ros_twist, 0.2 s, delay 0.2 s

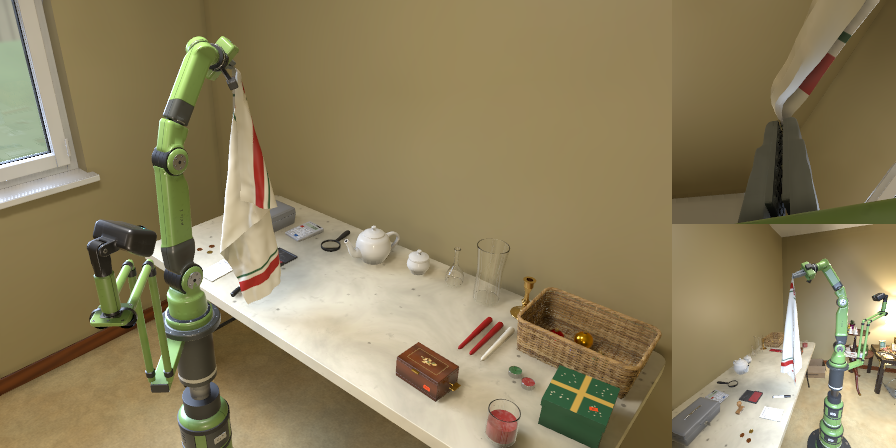R 128 333 836, 17 94 -30, -67 -11 -73, 3. Camera 363 -1301 1153, 3 89 -45, 100 -4 0

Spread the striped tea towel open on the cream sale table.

twist: {linear: {x: -0.072, y: 0.016, z: -0.001}, angular: {x: 0.04, y: 0.57, z: 0.41}}
gripper: {position: 0.004}
